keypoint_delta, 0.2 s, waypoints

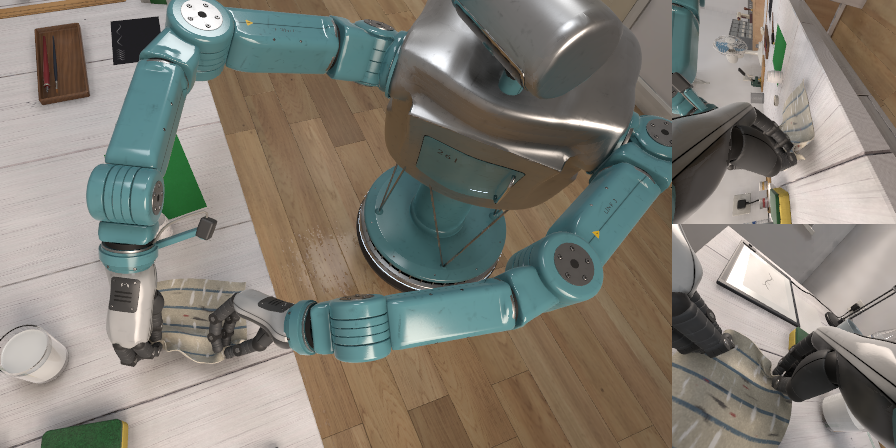R -207 638 183, 0 100 -4, -12 -4 -99, 0, tips 15 43 122, 21 55 124, 4 55 124. L -104 646 176, -55 75 -37, 67 13 -73, 0, tips 15 -42 123, 21 -56 125, 4 -56 125. Camera 1430, 6 86 51, 100 -7 0

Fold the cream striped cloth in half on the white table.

R497492512500500495502500495t501506498i500496499m500498499 L502497510497496495492495503t500498499i500502499m500501500
